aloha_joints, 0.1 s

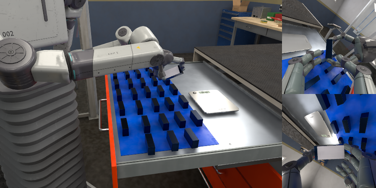R joints 62 -10 -70 56 -105 47 20, 510 363 200, 11 75 -66, -82 -30 -48, 69, tips 0 -42 145, 12 43 147, -12 43 147. L joints -26 -4 37 133 -119 53 -108, 439 384 221, 93 -14 -33, 4 -88 48, 38, tips 0 28 145, 12 -27 147, -12 -27 147. Torso joints 415. Camera 879 -396 514, -51 73 -45, 82 57 1
[-0.457, -0.072, 0.637, 2.329, -2.079, 0.928, -1.885, 0.30, 0.000, 0.028, 0.145, 0.012, -0.027, 0.147, -0.012, -0.027, 0.147, 1.078, -0.169, -1.217, 0.983, -1.832, 0.822, 0.344, 0.54, 0.000, -0.042, 0.145, 0.012, 0.043, 0.147, -0.012, 0.043, 0.147, 0.415]

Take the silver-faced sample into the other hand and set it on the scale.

[-0.443, -0.066, 0.629, 2.317, -2.091, 0.926, -1.880, 0.31, 0.000, 0.028, 0.145, 0.012, -0.027, 0.147, -0.012, -0.027, 0.147, 1.079, -0.169, -1.216, 0.983, -1.832, 0.823, 0.343, 0.43, 0.000, -0.011, 0.138, 0.012, 0.018, 0.143, -0.012, 0.017, 0.143, 0.415]
